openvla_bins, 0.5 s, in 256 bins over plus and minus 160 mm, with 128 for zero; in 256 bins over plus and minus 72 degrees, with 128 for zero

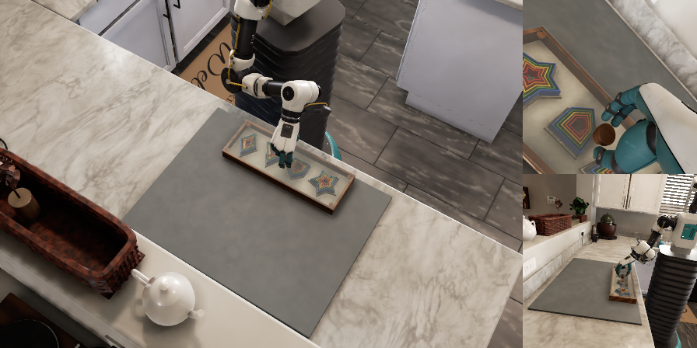R 87 -52 1880, 1 54 84, -30 80 -51, 35, tips 15 22 124, 24 72 126, 5 72 125, -10 41 57, -22 41 52. Base. Camera 1642, 1 -53 -85

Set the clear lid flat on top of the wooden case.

117 119 92 128 128 128 128 128 128 128 128 128 128 129 128 128 128 127 132 129 127 132 128 128 128
